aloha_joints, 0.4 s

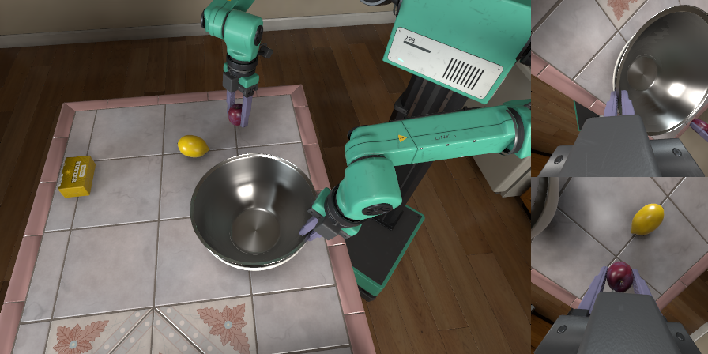R joints 22 87 -24 104 -98 82 -155, 402 -355 107, 13 -5 -99, -17 -99 3, 43. L joints 102 9 -111 63 121 -63 53, 571 -27 128, 4 -32 -95, 12 -94 33, 7. Torso joints 855. Camera 868 93 750, -46 -35 -82, -62 79 1
[1.775, 0.151, -1.937, 1.099, 2.109, -1.098, 0.933, 0.09, 0.389, 1.517, -0.427, 1.820, -1.712, 1.433, -2.699, 0.54, 0.855]

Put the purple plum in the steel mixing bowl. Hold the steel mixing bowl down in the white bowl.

[1.765, 0.138, -1.939, 1.082, 2.104, -1.097, 0.937, 0.06, 0.393, 1.508, -0.426, 1.815, -1.718, 1.439, -2.701, 0.50, 0.855]
